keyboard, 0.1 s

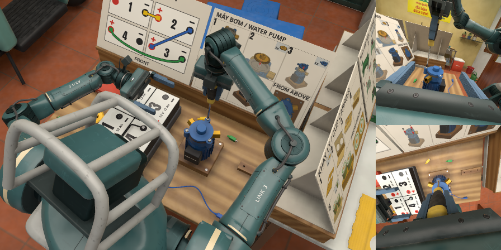R 99 849 634, -1 100 1, 90 1 -44, 29. L -54 919 667, 88 0 -47, -47 0 -88, 110. Base. Camera 1163, 3 85 52, 100 -3 0

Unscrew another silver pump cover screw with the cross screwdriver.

R> w1 e1 x29
